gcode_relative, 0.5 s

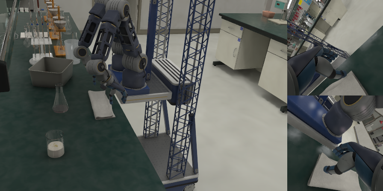R 409 147 920, -1 0 -100, -94 35 1, 50, tips 13 8 104, 18 71 105, 3 71 105, -11 71 102. L 381 435 950, 0 0 -100, 100 5 0, 50, tips 13 -8 104, 18 -70 106, 3 -71 105, -11 -71 102. Camera 726 1671 1641, -32 -83 -45, -94 33 7

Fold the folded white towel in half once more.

T1 G91 G1 X5.5 Y0.0 Z2.5 A0.4 B0.7 C-20.4 S50.2
T2 G91 G1 X-30.8 Y46.5 Z22.6 A-0.1 B0.0 C9.3 S50.2
